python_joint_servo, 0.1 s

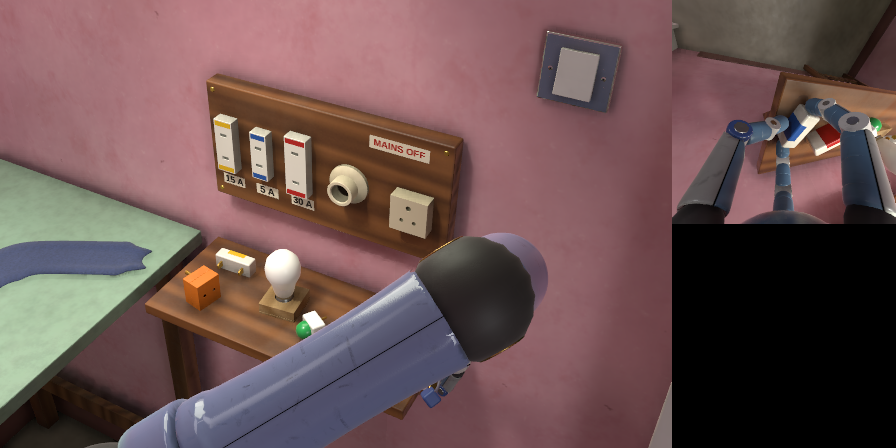R joints 53 58 45 97 -24 39 -77, 548 -90 814, 12 36 -93, 30 88 38, 36, tips 0 -3 143, 33 17 149, -34 18 149. Torso joints 531. Camera -210 -335 1672, 72 35 -60, 43 -90 0
arm.servo_j([0.917, 1.018, 0.778, 1.687, -0.414, 0.686, -1.336])
arm.gripper.move(0.036)
arm.move_thumb(0.000, -0.003, 0.143)
arm.move_index(0.033, 0.017, 0.149)
arm.move_middle(-0.034, 0.018, 0.149)
torso.move(0.531)

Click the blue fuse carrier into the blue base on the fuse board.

arm.servo_j([0.935, 0.983, 0.792, 1.718, -0.404, 0.692, -1.332])
arm.gripper.move(0.021)
arm.move_index(0.022, 0.013, 0.147)
arm.move_middle(-0.022, 0.014, 0.147)
